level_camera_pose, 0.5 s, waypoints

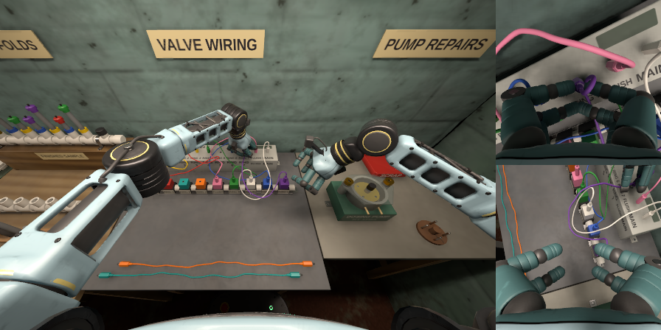R 145 400 307, -56 81 16, 26 -1 96, 37, tips 19 -27 111, 19 27 111, -19 27 111, -19 -27 111. L -23 505 515, 10 97 24, 90 1 -43, 6, tips 19 12 107, 19 -10 105, -19 -4 110, -19 4 110. Base. Head 0 49. Camera 590, 0 75 66, 100 0 0
R536600327444581516526499596037t500500500i500500500m500500500r500500500 L494626379510597524590501457006t500500500i500500500m500500500r500500500 B500500500 E500500

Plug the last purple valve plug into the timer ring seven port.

R536600327444581516526500596038t500500501i500501500m500501499 L494629379510597523591501458000t500484485i500520481m500525468r500475468 B501500500 E496501
